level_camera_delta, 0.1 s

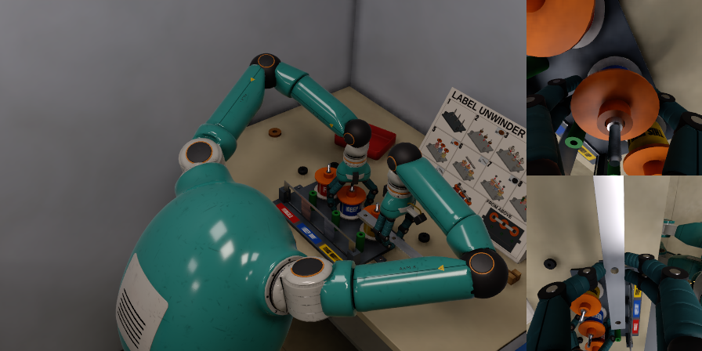R 284 1102 1132, 1 100 1, -83 1 -56, 17, tips 0 -17 144, 12 17 146, -12 17 146. L 214 1207 1376, -1 100 0, 100 1 2, 76, tips 0 47 145, 12 -46 146, -12 -46 146. Base. Camera 2104, -1 63 78, 100 2 0

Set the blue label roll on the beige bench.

R500500500500500500485t500533481i500469484m500470485 L500504500500500500485t500495500i500512500m500512500 B500500500
